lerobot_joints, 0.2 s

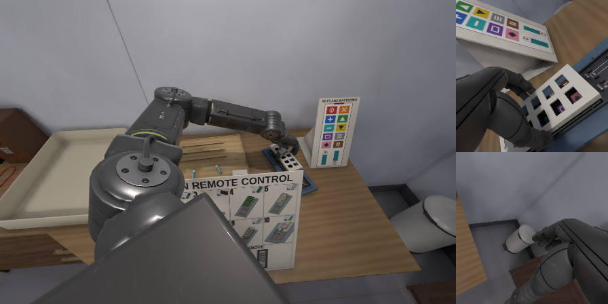R joints 123 49 -98 114 83 -81 66, 505 -161 380, 0 0 -100, 100 0 0, 81, tips 13 -10 103, 18 89 104, 3 89 105, -11 90 102, -24 88 86. L joints 61 62 -82 97 55 -41 32, 554 286 52, 0 0 -100, -96 27 0, 53, tips 12 -7 105, 20 -73 106, 5 -73 105, -8 -34 48, -18 -34 43. Torso joints 694. Base. Head 53 49. Camera 101 62 600, 39 52 -76, 80 -61 0
{"right_j1.pos": 122.8, "right_j2.pos": 49.1, "right_j3.pos": -98.2, "right_j4.pos": 114.0, "right_j5.pos": 82.7, "right_j6.pos": -80.8, "right_j7.pos": 65.8, "right_grip.pos": 100, "right_thumb_x.pos": 12.5, "right_thumb_y.pos": -10.3, "right_thumb_z.pos": 103.3, "right_index_x.pos": 17.8, "right_index_y.pos": 89.0, "right_index_z.pos": 104.3, "right_middle_x.pos": 3.3, "right_middle_y.pos": 89.5, "right_middle_z.pos": 105.3, "right_ring_x.pos": -10.6, "right_ring_y.pos": 89.9, "right_ring_z.pos": 102.2, "right_little_x.pos": -23.7, "right_little_y.pos": 87.8, "right_little_z.pos": 85.8, "left_j1.pos": 61.1, "left_j2.pos": 61.7, "left_j3.pos": -81.8, "left_j4.pos": 97.1, "left_j5.pos": 54.6, "left_j6.pos": -41.2, "left_j7.pos": 31.8, "left_grip.pos": 66, "left_thumb_x.pos": 12.3, "left_thumb_y.pos": -7.0, "left_thumb_z.pos": 104.7, "left_index_x.pos": 20.1, "left_index_y.pos": -72.9, "left_index_z.pos": 105.6, "left_middle_x.pos": 4.9, "left_middle_y.pos": -72.9, "left_middle_z.pos": 105.1, "left_ring_x.pos": -8.3, "left_ring_y.pos": -34.4, "left_ring_z.pos": 47.6, "left_little_x.pos": -18.3, "left_little_y.pos": -34.3, "left_little_z.pos": 43.3, "t1.pos": 693.7, "forward.pos": 0.0, "left.pos": 0.0, "turn_left.pos": 0.0, "pan.pos": 52.7, "tilt.pos": 49.3}

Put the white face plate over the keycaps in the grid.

{"right_j1.pos": 122.8, "right_j2.pos": 49.1, "right_j3.pos": -98.2, "right_j4.pos": 114.0, "right_j5.pos": 82.7, "right_j6.pos": -80.8, "right_j7.pos": 65.8, "right_grip.pos": 100, "right_thumb_x.pos": 12.5, "right_thumb_y.pos": -10.3, "right_thumb_z.pos": 103.3, "right_index_x.pos": 17.8, "right_index_y.pos": 89.0, "right_index_z.pos": 104.3, "right_middle_x.pos": 3.3, "right_middle_y.pos": 89.5, "right_middle_z.pos": 105.3, "right_ring_x.pos": -10.6, "right_ring_y.pos": 89.9, "right_ring_z.pos": 102.2, "right_little_x.pos": -23.7, "right_little_y.pos": 87.8, "right_little_z.pos": 85.8, "left_j1.pos": 60.4, "left_j2.pos": 61.4, "left_j3.pos": -81.9, "left_j4.pos": 96.2, "left_j5.pos": 55.2, "left_j6.pos": -39.9, "left_j7.pos": 31.4, "left_grip.pos": 48, "left_thumb_x.pos": 13.6, "left_thumb_y.pos": -22.2, "left_thumb_z.pos": 103.4, "left_index_x.pos": 19.7, "left_index_y.pos": -65.6, "left_index_z.pos": 105.6, "left_middle_x.pos": 5.5, "left_middle_y.pos": -64.4, "left_middle_z.pos": 104.2, "left_ring_x.pos": -8.4, "left_ring_y.pos": -34.5, "left_ring_z.pos": 47.4, "left_little_x.pos": -18.1, "left_little_y.pos": -34.3, "left_little_z.pos": 43.3, "t1.pos": 693.7, "forward.pos": 0.0, "left.pos": 0.3, "turn_left.pos": 0.0, "pan.pos": 52.7, "tilt.pos": 49.3}
